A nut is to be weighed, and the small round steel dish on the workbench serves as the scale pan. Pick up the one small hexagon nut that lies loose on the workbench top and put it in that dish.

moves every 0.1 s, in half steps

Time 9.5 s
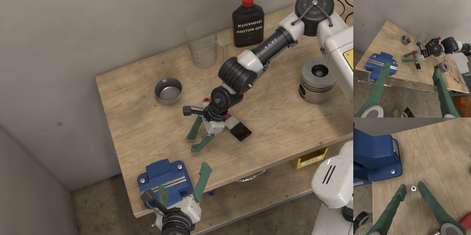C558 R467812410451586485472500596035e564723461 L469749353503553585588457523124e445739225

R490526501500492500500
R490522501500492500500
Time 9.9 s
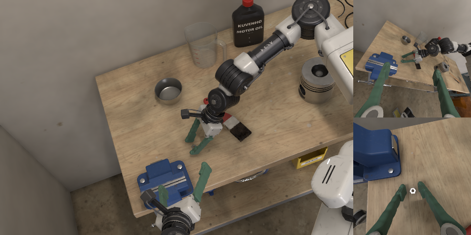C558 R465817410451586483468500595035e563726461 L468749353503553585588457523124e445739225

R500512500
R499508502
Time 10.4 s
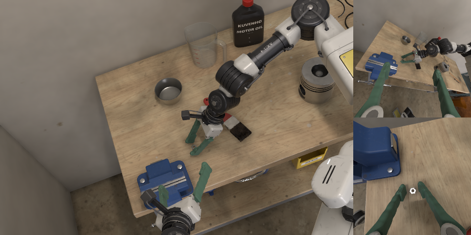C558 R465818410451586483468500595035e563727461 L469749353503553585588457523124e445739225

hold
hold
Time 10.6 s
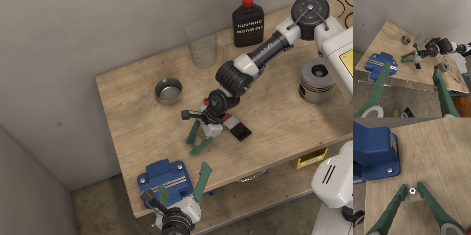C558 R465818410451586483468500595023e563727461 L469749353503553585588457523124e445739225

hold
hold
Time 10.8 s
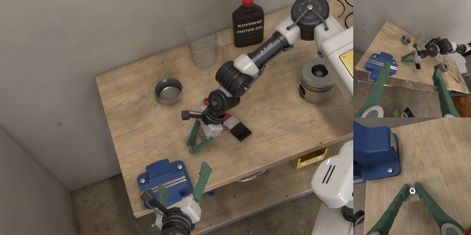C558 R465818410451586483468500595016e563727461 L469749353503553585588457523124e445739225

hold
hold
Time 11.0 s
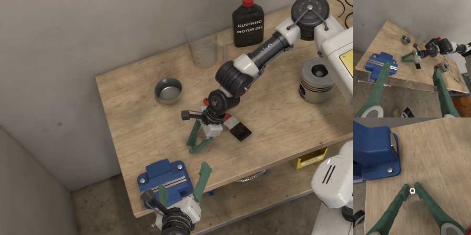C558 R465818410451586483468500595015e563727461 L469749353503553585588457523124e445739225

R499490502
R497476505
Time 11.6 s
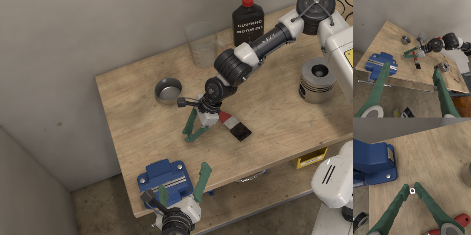C558 R463806418450585486475500597015e565721461 L469749353503553585588457523124e445739225

R465454581500526500500e501474494
R462462587501528498500e494488494
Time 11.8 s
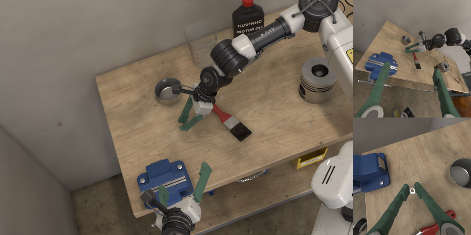C558 R459801427449586491484501599015e566718461 L469749353503553585588457523124e445739225

R460470590503530499500e489488491
R461480593502532501500
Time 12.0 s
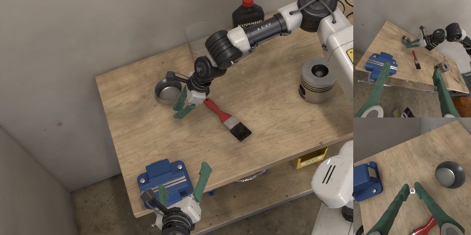C558 R455798437449586497495501600015e564717460 L469749353503553585588457523124e445739225

R459486592502530501500
R460494590502528501500
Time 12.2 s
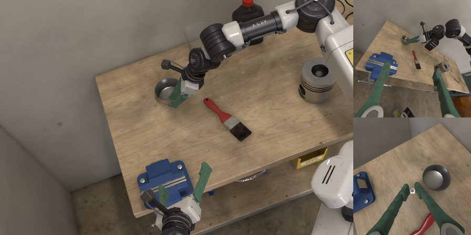C558 R451796447449586502507501600015e562717458 L469749353503553585588457523124e445739225

R465504586502524501500
R468510576502518501500
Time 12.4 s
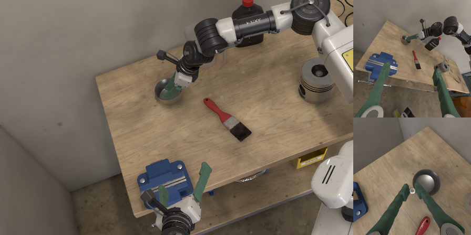C558 R447796457449586507516501599015e559718457 L469749353503553585588457523124e445739225

R474518561502512501500
R480524544
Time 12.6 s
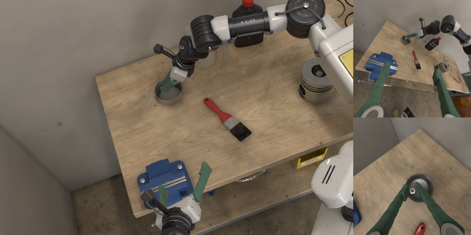C558 R444798464450586510521501598015e556719456 L468749353503553585588457523124e445739225

R489520528502502501500
R494514515
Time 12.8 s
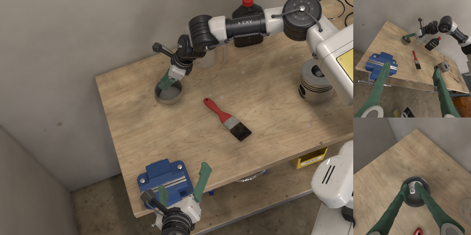C558 R443800467450586510521501598015e555721456 L468749353503553585588457523124e445739225

R497506505
hold
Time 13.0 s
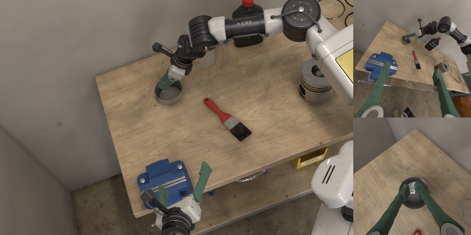C558 R443801468450586511521501598015e555722456 L469749353503553585588457523124e445739225

hold
hold
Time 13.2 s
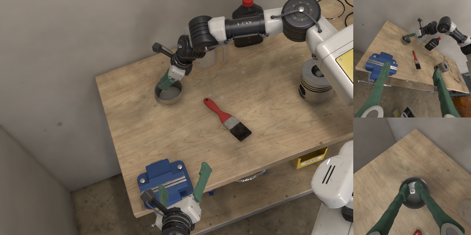C558 R443801468449586511521500598015e555722456 L469749353503553585588457523124e445739225

R499516502
R499534502
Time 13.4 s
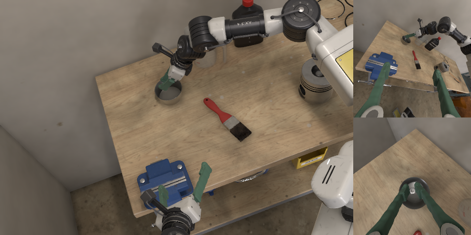C558 R442801468449586511521500598015e554722456 L469749353503553585588457523124e445739225

R499544502502500501500
R499546502e497514501
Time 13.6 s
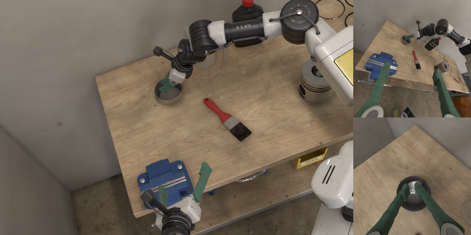C558 R442806468450586511521500598015e554725456 L469749353503553585588457523124e445739225

R502542501e494514499
R500534500500500500500e496518500 Le500500500
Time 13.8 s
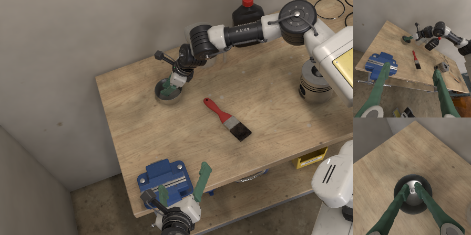C558 R442812468450586511521500598015e553726456 L468749353503553585588457523124e445738224

R499526502
R503524499
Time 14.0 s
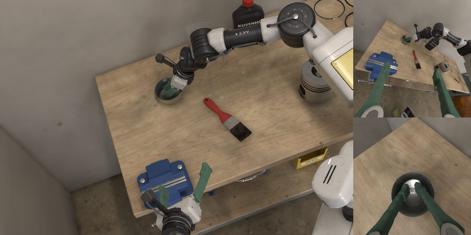C558 R443816468450586511521500598015e553729456 L469750353504553585587457523124e445739225

R497506501
R501510498
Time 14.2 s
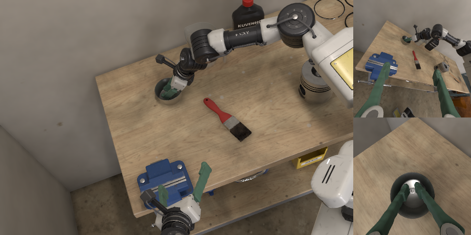C558 R442817469450586511522500598015e553729456 L468749353503553585588457523124e445739225

R500504500
hold
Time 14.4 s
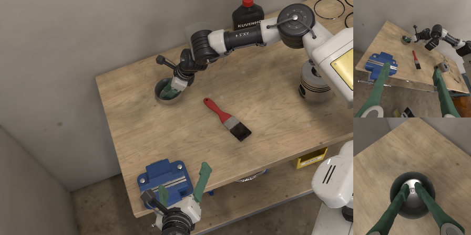C558 R442817468449586511522500598015e553729456 L469749353503553585588457523124e445739225

hold
hold
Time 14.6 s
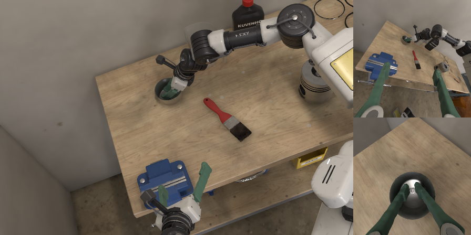C558 R442817469449586511522500598015e553729456 L468749353503553585588457523124e445739225

R500500500500500500514
R500500500500500500511
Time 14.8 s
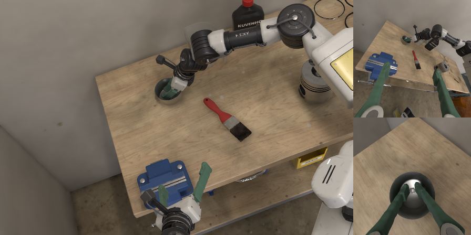C558 R442817469449586511522500598016e553729456 L469749353503553585588457523124e445739225

hold
hold
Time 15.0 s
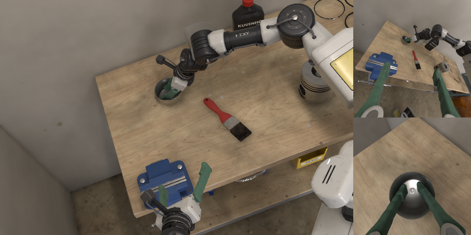C558 R442817469449586511522500598027e553729456 L469749353503553585588457523124e445739225

R500498500
R500488500
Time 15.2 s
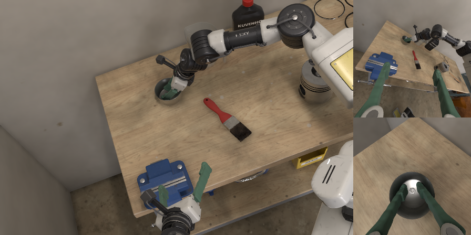C558 R442817469450586511522500598027e553729456 L469749353503553585588457523124e445739225

R500474500
R501452498
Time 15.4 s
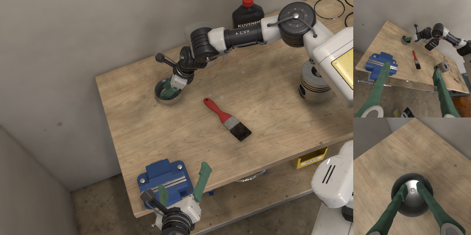C558 R442814469449586511522500598027e553728456 L468749353503553585588457523124e445739225

R503430499
R507412499
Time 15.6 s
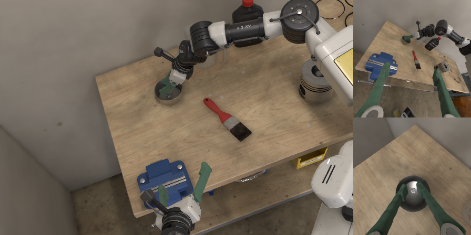C558 R443807469449585511522500598027e555724456 L468749353504553585588457523124e445739225

R515404497501500498540
R529408494501500498540
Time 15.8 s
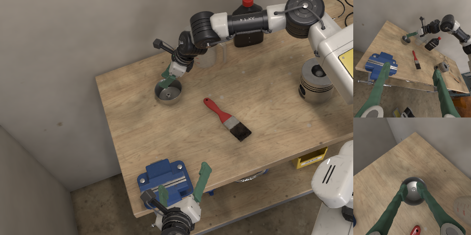C558 R445793468449585512521499598028e557719456 L468749353504553585588457523124e445739225

R542418492498500499540
R548436493498500499540e542460510
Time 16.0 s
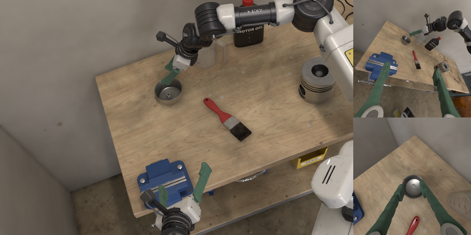C558 R450785467449585511522500598051e561714457 L468749353504553585588457523124e445739225

R546454492499500497540
R536474493501500498540
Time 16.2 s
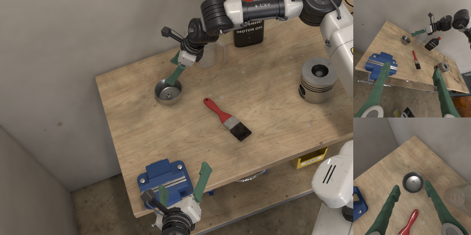C558 R455780466450586512522499598080e566710458 L469749353504553585588457523124e445739225

R524488495500500500540
R511496497498500499537
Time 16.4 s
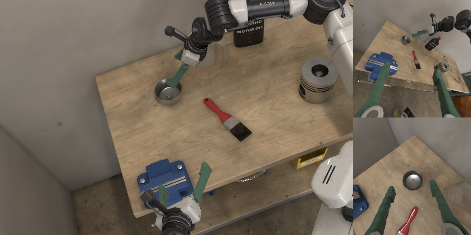C558 R457780465449585512522499598109e569710459 L469749353504553585588457523124e445739225

hold
hold
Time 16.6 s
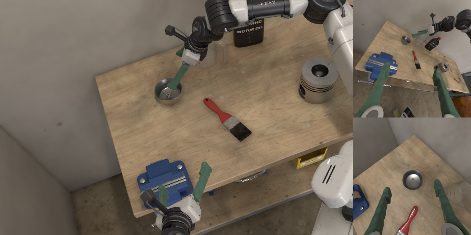C558 R457780465450586511522500598124e569710459 L469749353503553585588457523124e445739225

hold
hold
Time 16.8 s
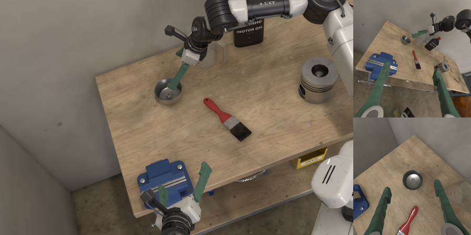C558 R457780465450586511522500598124e569710459 L468749353503553585588457523124e445739225

hold
hold
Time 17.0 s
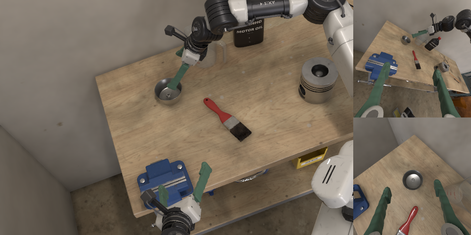C558 R457780465450586511522500598124e569710459 L469749353503553585588457523124e445739225

hold
hold
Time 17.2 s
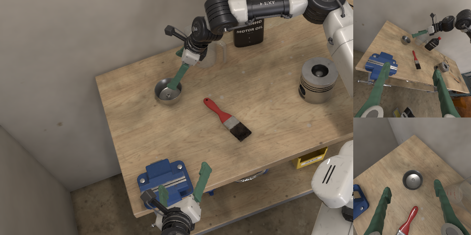C558 R457780465450586511522500598124e569710459 L469749353503553585588457523124e445739225

hold
hold
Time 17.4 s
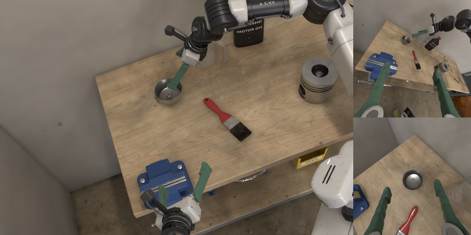C558 R457780465450586511522500598124e569710459 L469749353503553585588457523124e445739225

done
